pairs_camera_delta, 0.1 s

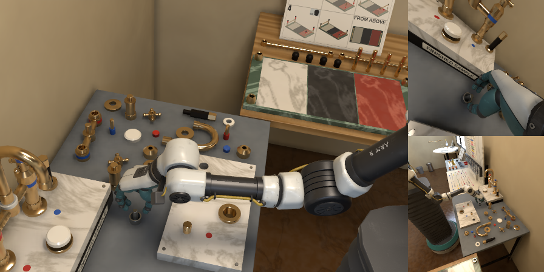R -168 174 1080, -8 72 68, -96 -23 14, 33, tips 15 22 125, 23 71 125, 6 70 126, -10 40 66, -21 39 59. Base. Camera 938, 8 -72 -69

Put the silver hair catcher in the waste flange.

position x=+0 y=+12 z=+9 rotation rx=+0.0 ry=-0.1 rz=+0.1 grip=-1 thumb thumb_x=+0 thumb_y=+1 thumb_z=+0 index index_x=+0 index_y=+0 index_z=+0 middle middle_x=+0 middle_y=+0 middle_z=+0 ring ring_x=+0 ring_y=+0 ring_z=+0 little little_x=+0 little_y=+0 little_z=+0 | base forward=+0 left=+0 turn_left=+0.0
